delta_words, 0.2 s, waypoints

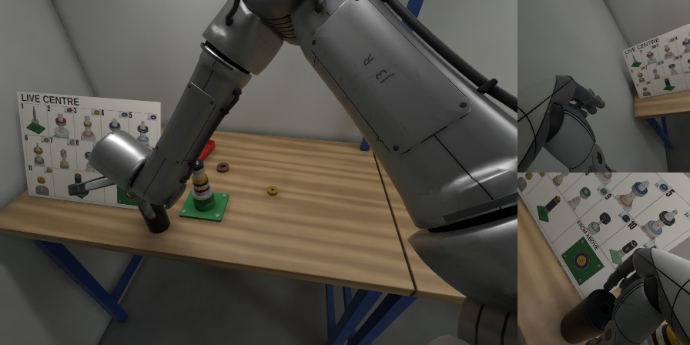R -268 457 409, 0 100 -1, -34 1 94, 49, tips 11 6 134, 16 96 136, 7 47 80, -11 43 71. L -628 56 118, 0 100 0, 34 0 -94, 104, tips 9 10 133, 25 -112 135, 7 -113 135, -11 -113 131. Base. Head -20 41. Camera 556, 0 66 75, 100 0 0

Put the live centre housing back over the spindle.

R right 2 down 1 away 2 tipaway 0 close 6t501506500i500495500m500499500r500500500 L right 0 tipaway 0 B500500500
